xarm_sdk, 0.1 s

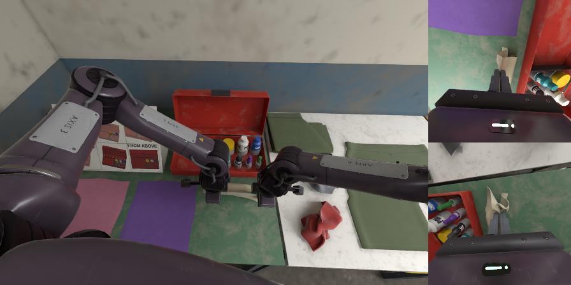R 448 -57 87, 23 5 -97, -95 -22 -24, 3. L 409 109 88, 23 6 -97, 94 23 24, 2. Base. Head 17 52. Camera 129 22 757, 59 18 -79, 30 -96 0
right.set_servo_cartesian([448.1, -56.6, 86.8, -166.3, 0.0, -76.8])
right.set_gripper_position(22)
left.set_servo_cartesian([409.0, 109.4, 88.0, 166.1, -0.3, 103.7])
left.set_gripper_position(17)
base.move(0.0, 0.0, 0.0)
head.move(17.2, 51.7)

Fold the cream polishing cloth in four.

right.set_servo_cartesian([433.0, -60.3, 79.6, -164.4, 0.2, -76.8])
right.set_gripper_position(32)
left.set_servo_cartesian([394.1, 105.7, 80.0, 163.9, -0.4, 103.7])
left.set_gripper_position(0)
base.move(-0.1, 0.0, 0.0)
